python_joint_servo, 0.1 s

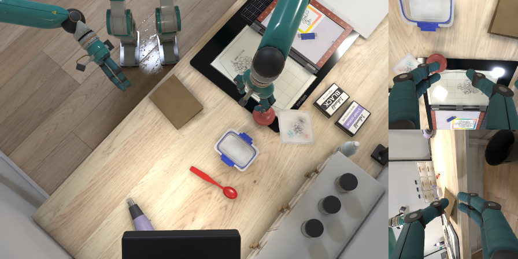R joints 94 68 -96 129 -21 -48 -76, 528 -52 790, 73 58 -35, -28 -22 -93, 16, tips 0 -17 146, 12 16 147, -12 16 147. L joints 109 66 -67 68 -88 96 -108, 630 311 874, -1 0 -100, -71 -70 1, 48, tips 0 33 145, 12 -32 147, -12 -32 146. Torso joints 355. Camera 1041 71 1995, -28 6 -96, 8 100 4
right.servo_j([1.632, 1.184, -1.673, 2.254, -0.367, -0.829, -1.330])
right.gripper.move(0.016)
right.move_thumb(0.000, -0.017, 0.146)
right.move_index(0.012, 0.016, 0.147)
right.move_middle(-0.012, 0.016, 0.147)
left.servo_j([1.903, 1.144, -1.173, 1.186, -1.529, 1.681, -1.882])
left.gripper.move(0.048)
left.move_thumb(0.000, 0.033, 0.145)
left.move_index(0.012, -0.032, 0.147)
left.move_middle(-0.012, -0.032, 0.146)
torso.move(0.355)

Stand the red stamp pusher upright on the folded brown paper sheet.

right.move_thumb(0.000, -0.018, 0.146)
right.move_index(0.012, 0.015, 0.147)
left.servo_j([1.915, 1.135, -1.179, 1.010, -1.551, 1.689, -2.049])
left.gripper.move(0.055)
left.move_thumb(0.000, 0.037, 0.145)
left.move_index(0.012, -0.034, 0.147)
left.move_middle(-0.012, -0.036, 0.147)
